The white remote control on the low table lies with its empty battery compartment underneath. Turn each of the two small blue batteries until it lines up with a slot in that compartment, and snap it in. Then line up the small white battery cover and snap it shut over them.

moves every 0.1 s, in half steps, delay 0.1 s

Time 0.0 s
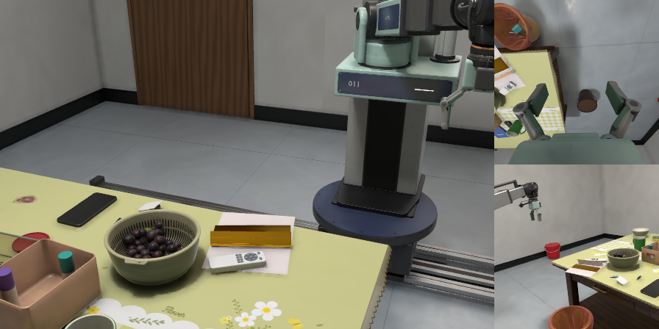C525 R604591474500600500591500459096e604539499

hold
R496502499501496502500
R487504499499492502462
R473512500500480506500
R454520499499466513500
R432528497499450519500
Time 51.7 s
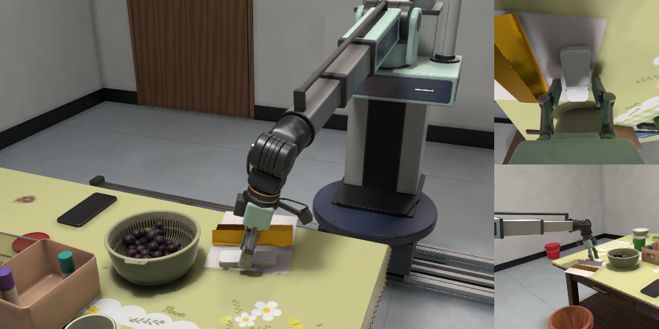C525 R500656472462592503493500400053e532598493

R543504498501500548500
R530502497501500533500
R516502499
R508502500500500508484
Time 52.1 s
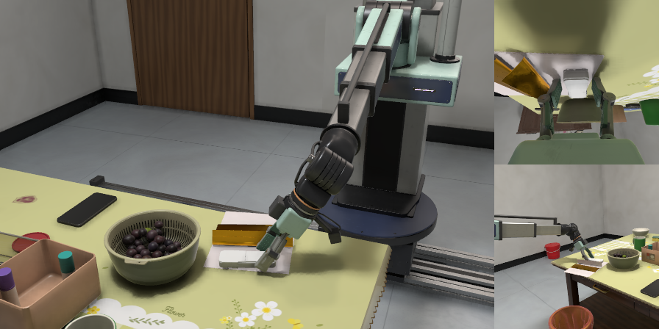C525 R506656472442581503493499400053e547604493

hold
hold
hold
R500500500500500500497
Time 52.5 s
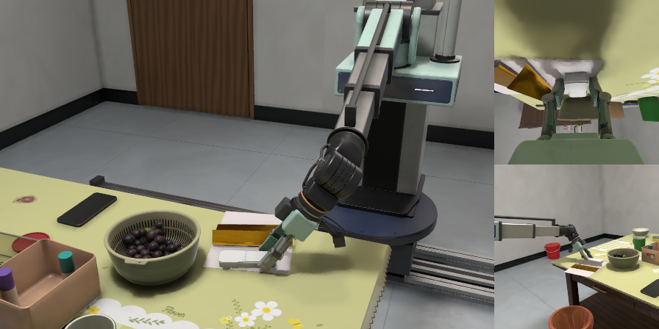C525 R506656472441581503493499400038e548605493

hold
R500498500
R500488500
R504470501
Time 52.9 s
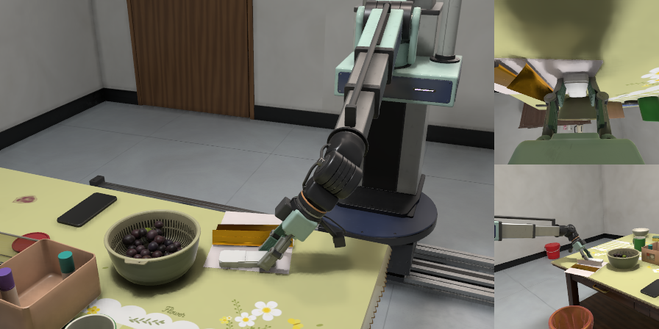C525 R506656472441581503493499400038e548604493

R508438498502498499500
R513410496504494501500
R510392497516478506500
R504390499530460510500
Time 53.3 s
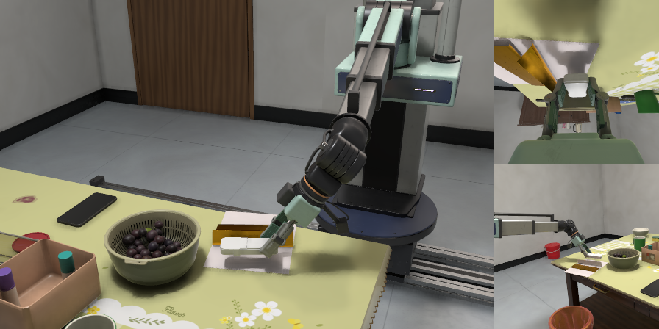C525 R508643471440580503497501400038e550593493

R494406502544444514500
R488424501553434518500
R484442501558430521500
R482458501562430521500
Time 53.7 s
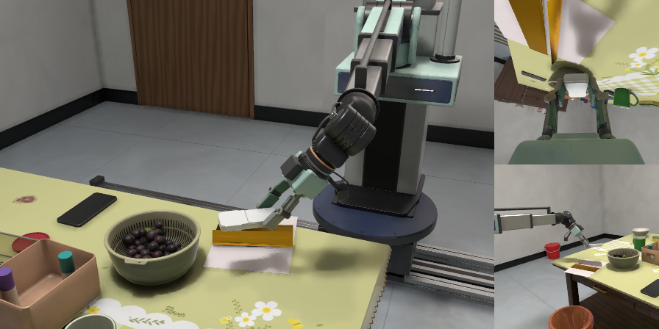C525 R507629472433574502529529409038e553584494

R481474499565432523500
R481486499567436522500
R481494499569438522500
R481496499571440523500
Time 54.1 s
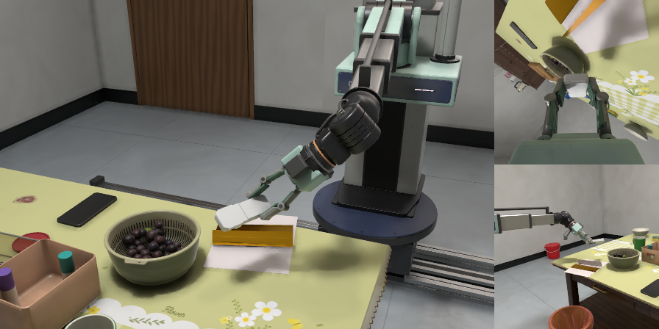C525 R503626472422563501554567449038e555586495

R482496501573442523500
R482496501576444524500
R482498501576446524500
R481500499578450523500
